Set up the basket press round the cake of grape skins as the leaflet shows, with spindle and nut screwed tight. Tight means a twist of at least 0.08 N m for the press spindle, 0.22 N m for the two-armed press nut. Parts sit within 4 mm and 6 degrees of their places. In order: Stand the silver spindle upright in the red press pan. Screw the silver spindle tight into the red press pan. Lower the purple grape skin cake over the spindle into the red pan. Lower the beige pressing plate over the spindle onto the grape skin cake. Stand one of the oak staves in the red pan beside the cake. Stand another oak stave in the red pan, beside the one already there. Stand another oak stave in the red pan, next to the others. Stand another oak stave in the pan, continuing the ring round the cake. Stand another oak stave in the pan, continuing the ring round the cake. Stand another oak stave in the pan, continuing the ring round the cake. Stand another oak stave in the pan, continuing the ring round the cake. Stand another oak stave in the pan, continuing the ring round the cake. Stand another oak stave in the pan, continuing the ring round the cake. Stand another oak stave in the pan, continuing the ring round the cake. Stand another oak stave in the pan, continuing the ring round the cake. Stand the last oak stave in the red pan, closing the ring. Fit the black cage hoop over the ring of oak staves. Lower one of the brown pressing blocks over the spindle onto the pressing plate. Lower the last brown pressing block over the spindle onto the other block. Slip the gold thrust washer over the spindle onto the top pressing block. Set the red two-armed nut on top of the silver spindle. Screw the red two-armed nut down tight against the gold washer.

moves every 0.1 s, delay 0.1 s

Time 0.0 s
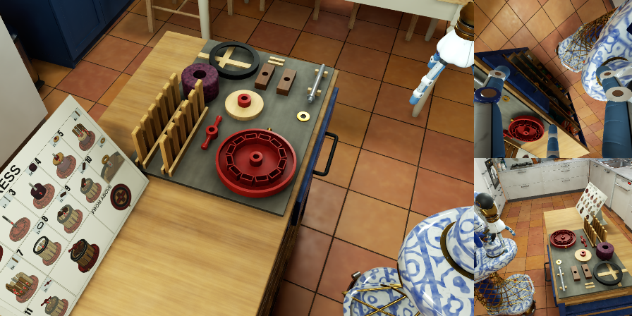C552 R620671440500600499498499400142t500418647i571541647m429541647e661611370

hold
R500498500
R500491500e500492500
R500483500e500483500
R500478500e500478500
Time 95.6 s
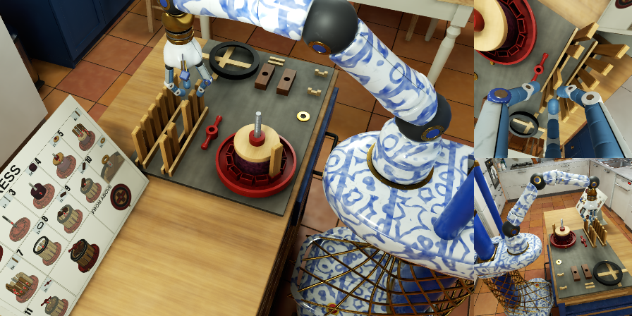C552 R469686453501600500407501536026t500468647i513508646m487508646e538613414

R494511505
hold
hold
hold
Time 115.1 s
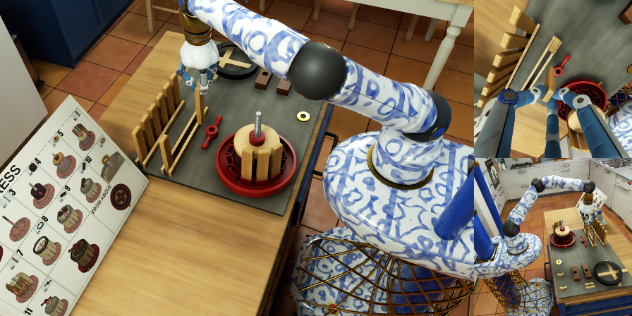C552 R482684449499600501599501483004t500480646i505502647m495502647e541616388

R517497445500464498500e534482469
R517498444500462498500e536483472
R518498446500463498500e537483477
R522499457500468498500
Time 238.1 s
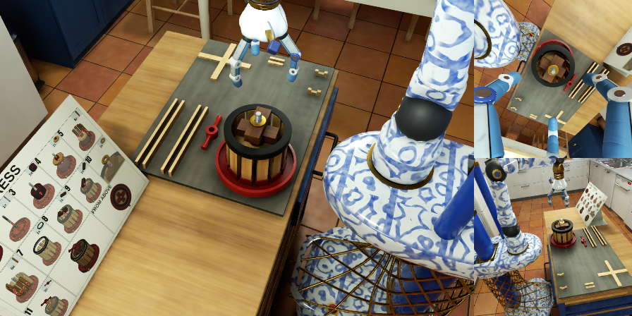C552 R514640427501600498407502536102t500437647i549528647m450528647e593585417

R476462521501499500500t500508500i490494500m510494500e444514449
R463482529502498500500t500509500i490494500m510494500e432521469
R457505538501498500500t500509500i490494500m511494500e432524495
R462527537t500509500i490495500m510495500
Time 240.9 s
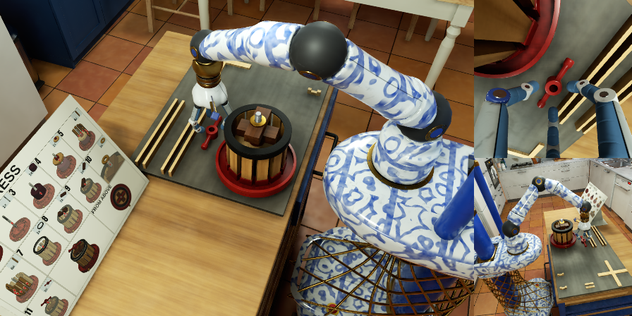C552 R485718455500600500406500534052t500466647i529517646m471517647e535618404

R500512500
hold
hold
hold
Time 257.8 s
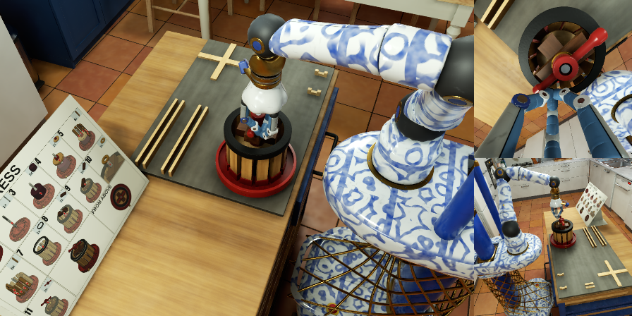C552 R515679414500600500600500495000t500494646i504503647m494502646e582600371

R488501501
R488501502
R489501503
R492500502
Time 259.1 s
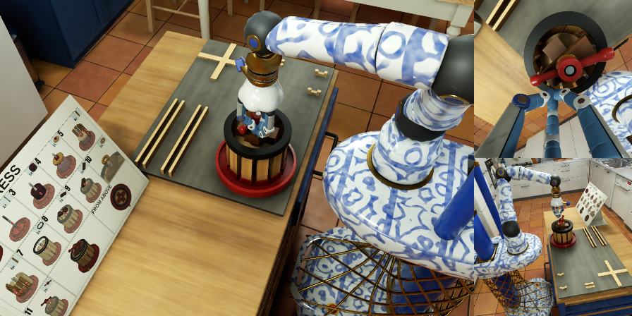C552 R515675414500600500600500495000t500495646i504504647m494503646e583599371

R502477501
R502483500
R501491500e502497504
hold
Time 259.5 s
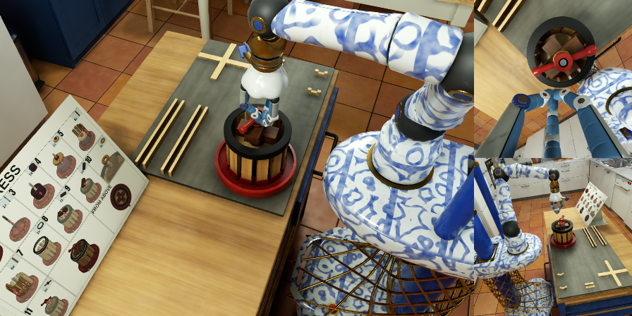C552 R516668414500600500600500495000t500495646i504504647m494503646e585598372

hold
hold
R502493506i470482473m529484475
R504485513t500508493i485490486m515492487
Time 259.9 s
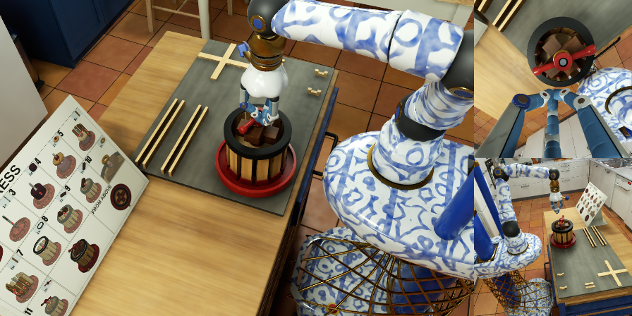C552 R516667415500600500600500495000t500495646i504504647m494503646e585598373

R506477520t500477501i516508499m485509500
R507472523t500458501i534519501m466520501
R506475521i539523502m461524502
R505482516t500472500i531518501
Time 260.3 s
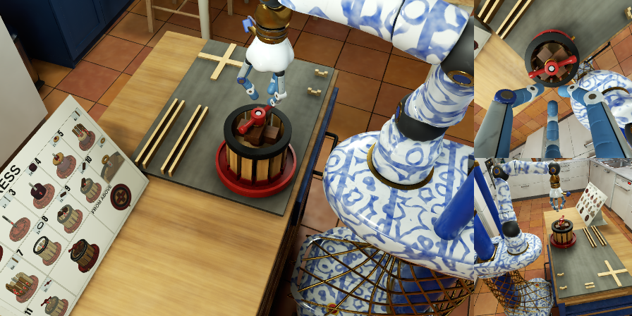C552 R519656424500600500600500495059t500459648i530518648m469518648e586595378

R502491508t500488499i516509499
R501497502
hold
hold
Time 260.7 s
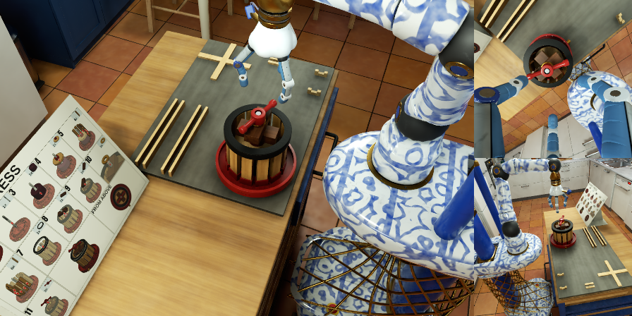C552 R519654426500600500600500495089t500447647i546526647m454526646e585594379

hold
hold
hold
hold
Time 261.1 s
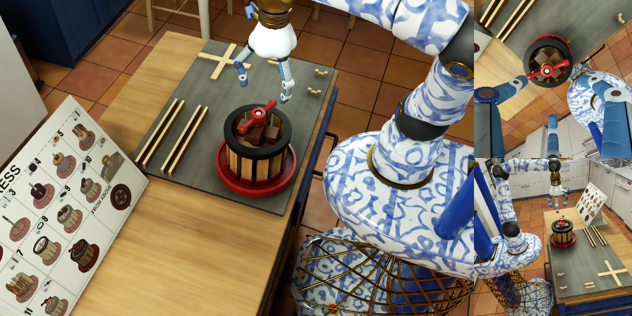C552 R519654426500600500600500495090t500447647i546526647m454526646e585594379

hold
hold
hold
hold
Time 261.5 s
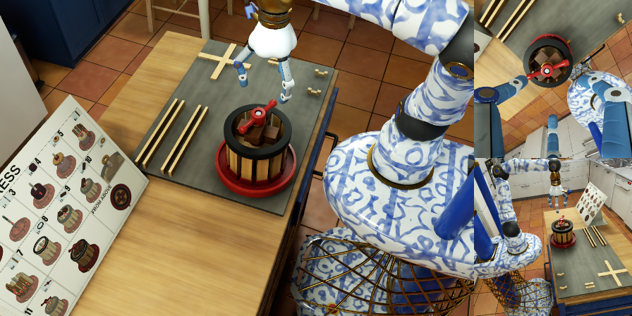C552 R519654426500600500600500495090t500447647i546526647m454526646e585594379

done
